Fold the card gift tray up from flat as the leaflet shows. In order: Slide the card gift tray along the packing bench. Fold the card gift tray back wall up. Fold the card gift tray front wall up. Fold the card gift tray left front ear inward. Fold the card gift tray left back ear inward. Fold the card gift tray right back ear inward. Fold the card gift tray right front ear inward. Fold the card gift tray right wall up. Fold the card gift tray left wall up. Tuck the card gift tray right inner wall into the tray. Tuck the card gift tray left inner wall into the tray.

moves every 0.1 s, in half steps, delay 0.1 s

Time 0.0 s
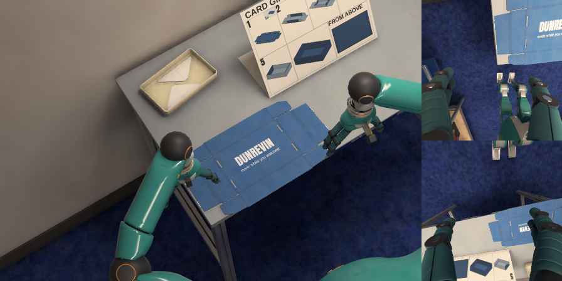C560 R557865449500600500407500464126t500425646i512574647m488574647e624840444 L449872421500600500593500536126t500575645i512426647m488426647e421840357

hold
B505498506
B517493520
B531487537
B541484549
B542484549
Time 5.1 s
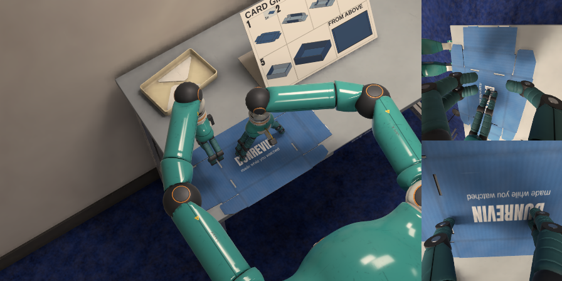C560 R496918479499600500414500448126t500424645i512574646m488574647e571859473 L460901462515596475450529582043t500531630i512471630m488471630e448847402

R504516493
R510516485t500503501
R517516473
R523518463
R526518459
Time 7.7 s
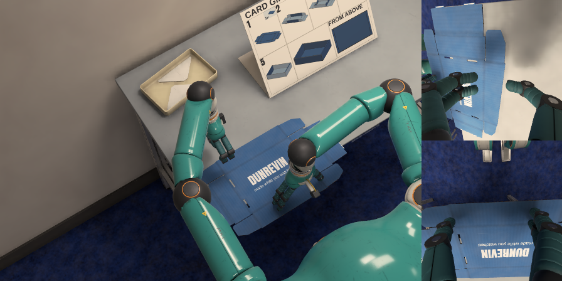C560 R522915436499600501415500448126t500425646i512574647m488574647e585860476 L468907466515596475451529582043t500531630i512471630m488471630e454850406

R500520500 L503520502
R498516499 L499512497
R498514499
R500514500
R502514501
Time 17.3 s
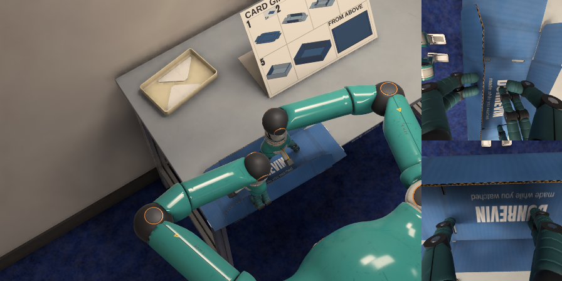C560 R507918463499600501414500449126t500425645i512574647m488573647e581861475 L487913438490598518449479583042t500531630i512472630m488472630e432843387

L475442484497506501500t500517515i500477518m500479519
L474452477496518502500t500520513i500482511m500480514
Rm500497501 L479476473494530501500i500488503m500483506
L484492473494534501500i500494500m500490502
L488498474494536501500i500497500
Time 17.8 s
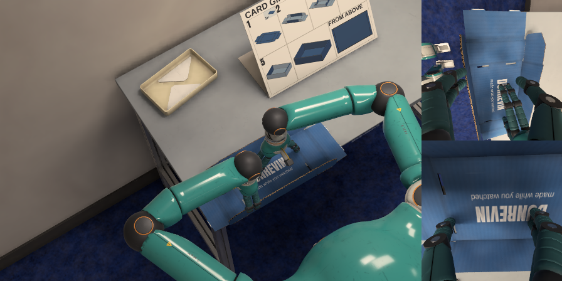C560 R507918463499600501414500449126t500425645i512574647m488573647e581861475 L482903433492598517463481591091t500553646i512448647m488443649e428837380

Rt500508503 L488498474494536501500i500500499
L487498475494536501500m500505498e487492473
L487498475494536501500m500506497e488490474
Ri500492502 L488498474493536503500
Rm500498501 L490500475494536501500
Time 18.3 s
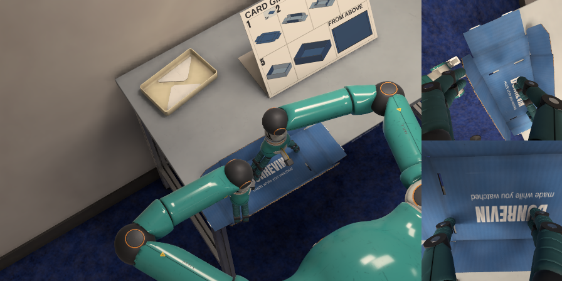C560 R507918463499600501414500449126t500425645i512574647m488573647e581861475 L479902425495599515495485599090t500554645i512447646m488446647e423836372

L489498476494536501500m500501499
Ri500492503 L489498476494536501500
Rt500507503 L489498476494534501500
L488498474493536500500
L487498475493536500500
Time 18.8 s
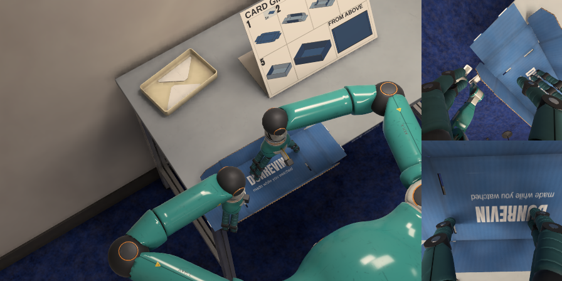C560 R507918463499600501414500448126t500425646i512574646m488574647e581861475 L477901418499599511529489595090t500554645i512447646m488448646e420836365

Rt500507503 L489498476494534501500
L491498477494536501500
L492498476494536501500e497494482
Ri500493503m500499501 L492498476494536501500e497492482
L489496476494536501500e495494478
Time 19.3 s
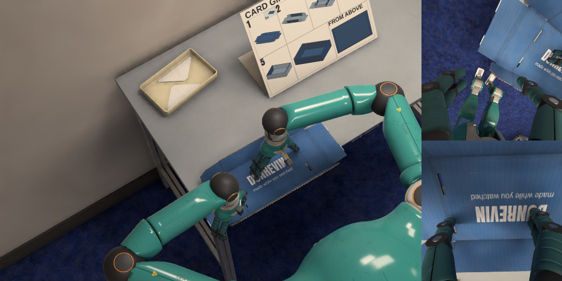C560 R507918462499600501414500448126t500425646i512574647m488573647e581861475 L474900411501600506559494581090t500554645i512447646m488448646e418835359

L487496475494536501500
L488498474494536501500
L489500476494534501500
Rt500506502 L489518479494530501500
Rm500499500 L492538483496526502500
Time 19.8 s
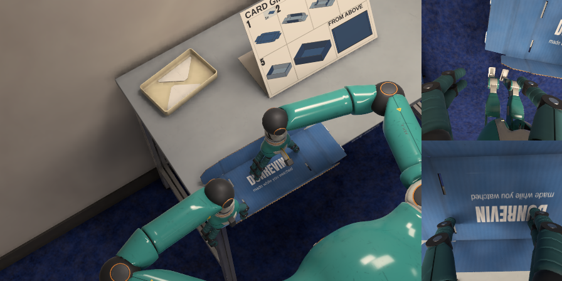C560 R507918463499600501414500448126t500425646i512574647m488574647e581861475 L471900404501600502582499558090t500554645i512447646m488448646e416834353

L494558494497516501500
L496566507
Rt500506502 L483548532e501518517
L471520553e505508522
Rt500505502 L474494564e506500525
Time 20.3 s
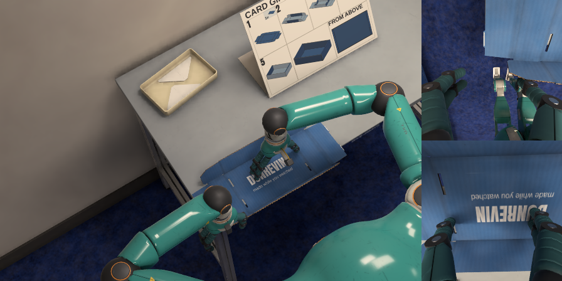C560 R507918463499600501414500448126t500425646i512574647m488574647e581861475 L468913406500600500587500550090t500554645i512447646m488448646e416841354

L485484561
Ri500493502 L502482560t500500501
L518488558
Ri500494502 L531494555
L543500548t500501500
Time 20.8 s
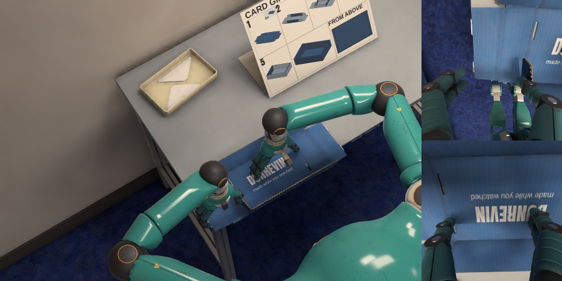C560 R507918462499600501414500448126t500425645i512573647m488573647e581860475 L468909422500600500587500550089t500553646i512447646m488448646e419841364

L552506533
Rm500499500 L559510516t500502500
Rm500500499 L554514501
Rt500505502m500501500 L546518491
Rm500500501 L532516487t500501499e511500516
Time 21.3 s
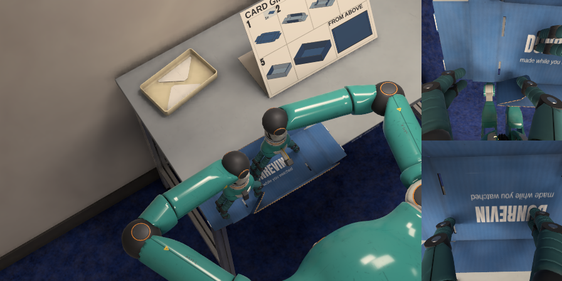C560 R507918462499600501414500448126t500425646i512574647m488574646e581860475 L482911427500600500587500550090t500554646i512447646m488448646e425844378

Rm500500501 L518504490t500501499
L503468499
Ri500494503 L490434508
L474426519
Rm500499500 L457438527t500499500
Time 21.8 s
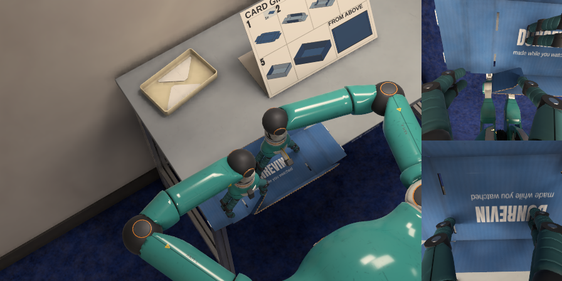C560 R507918462499600501414500448126t500425646i512574647m488574647e581861475 L484904426500600500587500550091t500555645i512447646m488448646e426840379

L433466543
Rt500504502 L415490555
Ri500495502 L406506559
L404510558e496506495
L405508556
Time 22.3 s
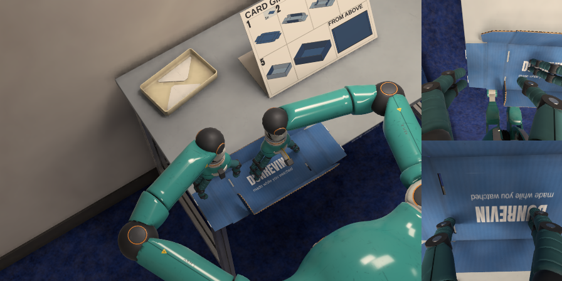C560 R507918462499600501414499448126t500425646i512574647m488574647e581861475 L464898439501600500587500550090t500554645i512447646m488448646e424838375

Ri500495501 L410506557
Rt500504501 L414514554
L423528551
Rm500499500 L453554534
L484572511
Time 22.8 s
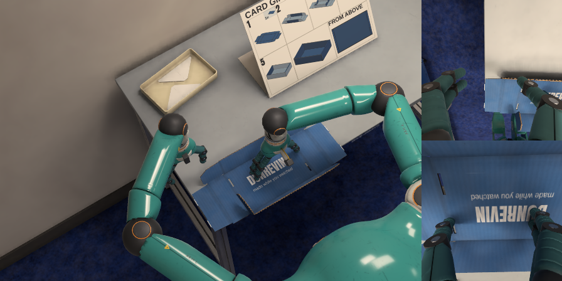C560 R507918462499600501414500448126t500425645i512574646m488574646e581861475 L441903452501600499587499550090t500554645i512447646m488448646e426842379

L513560475
L532532449
L542502448502500501500
Rt500505502 L549486460
L555482476
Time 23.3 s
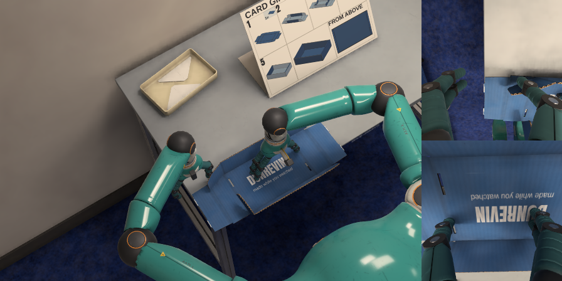C560 R507918462499600501414499448126t500424645i512574646m488574646e581861475 L447911444500600501587500550089t500553645i512447646m488448646e423846374

Rt500506503m500499501 L559484485e506484509
Ri500495503 L563492502e514490523
L563500516e523496538
L555506532t500501500
Rt500506502i500495502 L545512545t500502501
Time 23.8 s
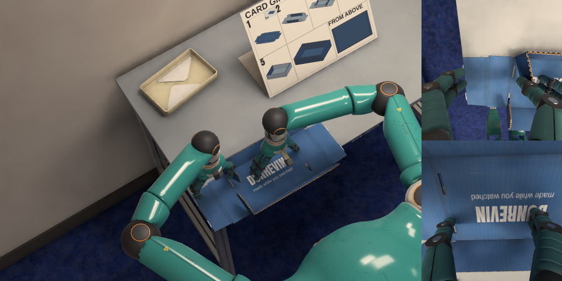C560 R507918463499600501414500448126t500425646i512574647m488574647e581861475 L463909443500600500587500550089t500553645i512447646m488448646e425843378

L528518549
L514518545
R505524496m500498501 L504514535
L499506523
L497476508
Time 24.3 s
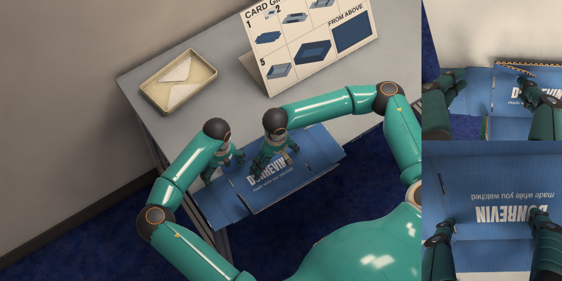C560 R507918463499600501414500448126t500425645i512574647m488574647e581861475 L469912454500600500587500550091t500555646i512447646m488448646e433846388

L496448495t500500499
Ri500495501 L497456493
Lt500499499
hold
hold
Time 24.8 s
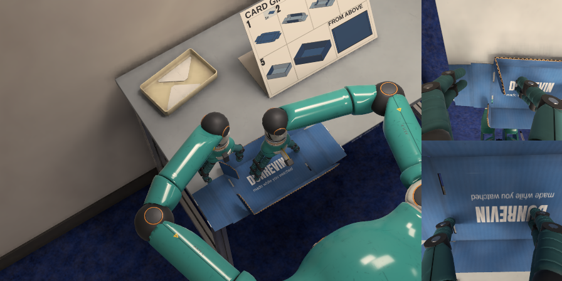C560 R507918462499600501414500448126t500425645i512574646m488574647e581861475 L468905453500600500587500550090t500554645i512447646m488448646e432843388

hold
Rm500497500
L498502503
Rt500507503
Ri500494503
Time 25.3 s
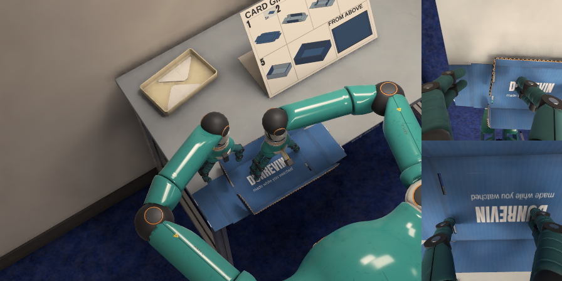C560 R507918462499600501414500448126t500425645i512574646m488574646e581861475 L468905453500600500587500550090t500554645i512447646m488448646e432843388

Rm500497502
hold
L499498502
L499472497
L499446494
L500458496
L500486500
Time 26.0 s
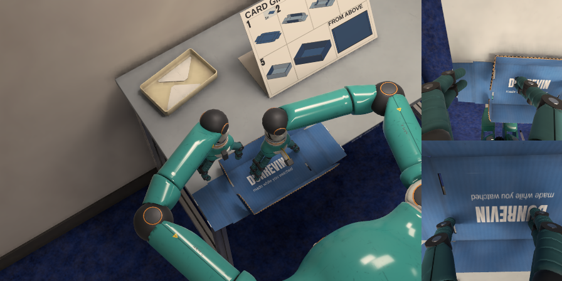C560 R507918462499600501415500448126t500425646i512574647m488574647e581861475 L468899453500600500587500550090t500554645i512447646m488448646e432840387

Rt500506502m500498501
hold
R507518497t500507502i500493501m500495501 L502502501t500504500i500497500m500496500
R509488501t500513501i500487500m500488500 L509502501t500512500i500488500m500487500
R517454511t500512500i500488500 L516500501t500520501i500483501m500480501
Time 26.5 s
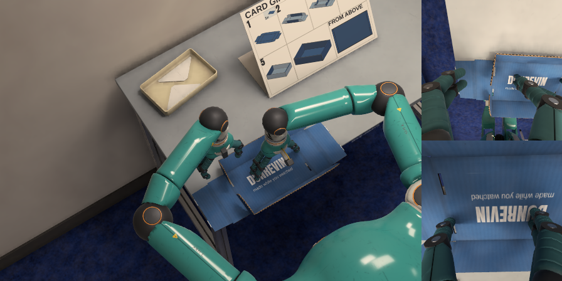C560 R507918462499600501415500448126t500425645i512574647m488574647e581861475 L468897452500600500587500550091t500555645i512446646m488447646e432839387

R536436532t500509499i500490499m500489499 L528498501t500514501i500488501
R557442552t500506499i500490500m500490500 L539500498t500507500i500491500m500491500
R569452567t500505500i500496500m500496500e568464505 L550502499t500503499
R565460577t500506500i500495500m500495500e566468501 L558502501
R551470589500502500500t500501501i500495500m500495500e543478499 L566504501i500499500
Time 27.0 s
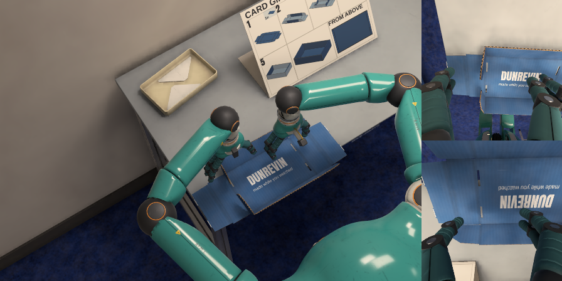C560 R518905473499600500415500448097t500441646i512556647m488556647e593853477 L477897452500600500587500550126t500573646i512427647m488426647e435839390

R536482596t500517501i500482500m500482500 L569508499
R529492601499502497500t500502499i500499500m500499500 L565524498
R523496599501502498500t500502499i500499500m500499500 L552542500
R519508590t500494499i500508500m500507500 L529562502
R515522573502502501500 L512572503
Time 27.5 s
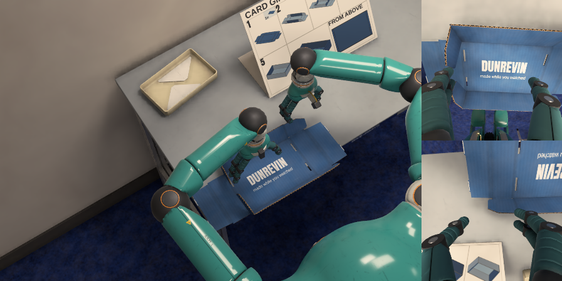C560 R528900498500600500414500449082t500449646i512548647m488549647e599850477 L494902452500600500587500550126t500575645i512426647m488426647e443841398

R510542544 L503570502e505532508
R507552516 L501560503
R509550494 L500544500
R513540480 L501532498
R523528467e534502498 L501518498m500501500
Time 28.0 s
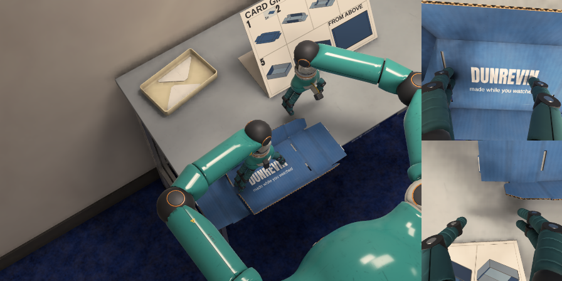C560 R531910508500600500414500450089t500446646i512553647m488552647e599855477 L495918453500600500587500550126t500575645i512426647m488425647e444849399

R529516457
R527496446
R519480436498500499500 Li500502501m500503501
R502474433 Lt500500501i500503501
R482478434i500500499 Lm500504501
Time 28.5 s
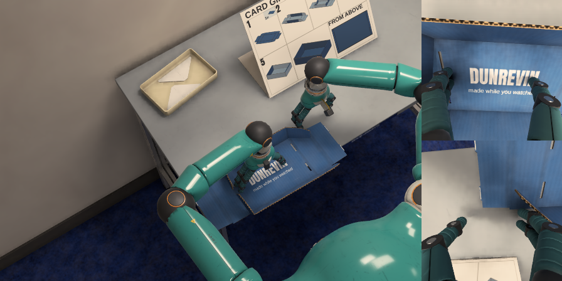C560 R537912495500600501413500450089t500446646i512553647m488552647e610854475 L495918453500600501587500550126t500575645i512424646m488424646e444849400

R465488443
R458498454 Li500503501m500504502
R450504466 Lm500504502
R448510477m500502499 Li500504501m500505502
R453514492 Lm500505502
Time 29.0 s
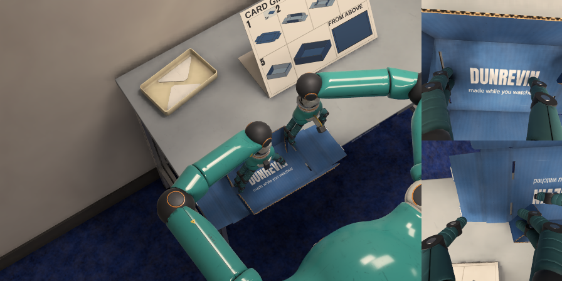C560 R529909481500600500413500450088t500446646i512552646m488551647e603854476 L495918453500600501587500550126t500575646i512425646m488425646e444849399

R457514504m500503499 Li500504502
R468510510e467500500 Lm500505502
R479502508
R493472503 Li500504502m500506503
R509442496 Lt500499500
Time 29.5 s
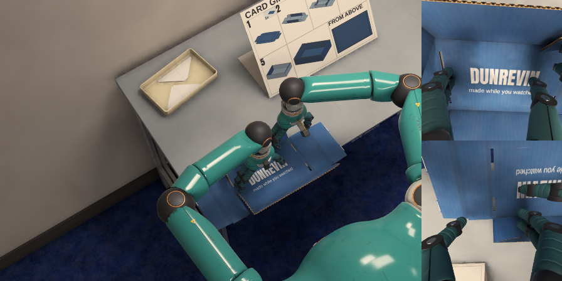C560 R519911481500600500413500450090t500446646i512553646m488553646e594855477 L495918453500600501587500550126t500575646i512425646m488425646e444849399

R527430491
R542444479m500500501 Li500505502
R560470465m500499501 Lt500499500
R576494454 Lm500507502
R584506449m500499500
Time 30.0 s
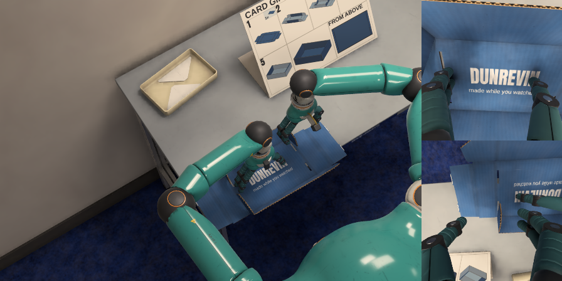C560 R528897476499600500413500450090t500446646i512553646m488554647e602849476 L495918453499600500587500550126t500576645i512425647m488425647e444849400

R584504449e581482480
R582504448e580476475
R580504449
R580506449 Lt500498501
R576512451 Li500505502
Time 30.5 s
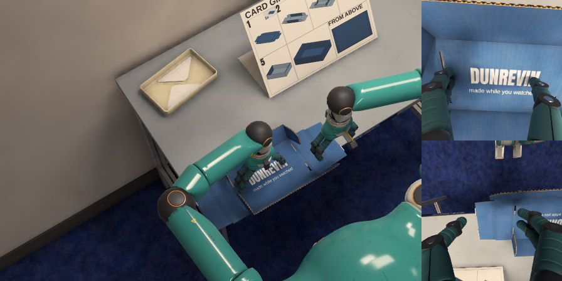C560 R550898462499600501413500450089t500446646i512553646m488553647e624844470 L495918453499600500587500550126t500576645i512426647m488426646e444849400

R558532461 Lm500507503
R537554476
R513566494
R497564512 Lt500497502
R484544537 Li500506502
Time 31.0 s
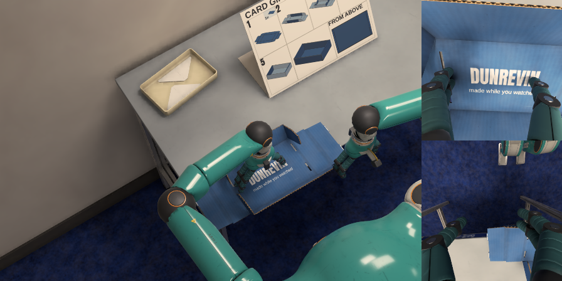C560 R563908453500600500413500450089t500446646i512553646m488553647e637844464 L495918453499600500587501550126t500576645i512426647m488426646e444849400

R474518557
R463494559
R452480550e455504523 Lm500508503
R440474535 Lt500497501
R432478521
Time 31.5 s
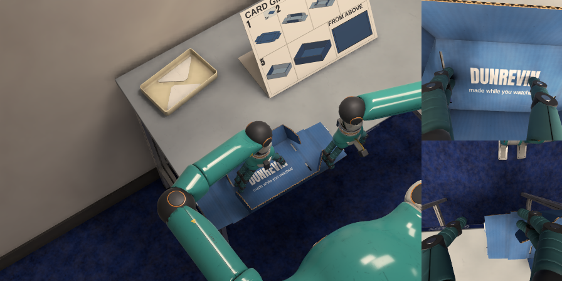C560 R555912465500600500413500450089t500446646i512553646m488553647e630848469 L495918453499600501587500550126t500576646i512426647m488426647e444849400

R432488507
R438498494
R445506479
R454510468i500501501
R467512463 Lt500496501
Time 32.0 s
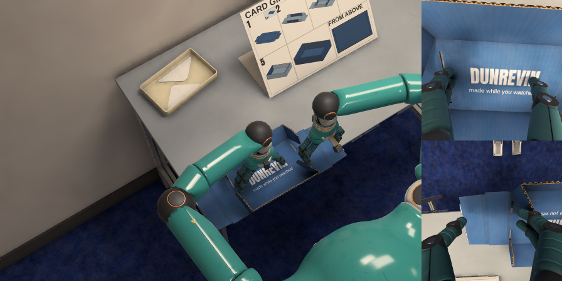C560 R539909465500600500413500450089t500446646i512552646m488552647e613852475 L495918453499600500587500550126t500576645i512426647m488426647e444849400

R480512464i500502501
R490512468i500502500
R497504479
R500476493 Lt500496502
R500448507
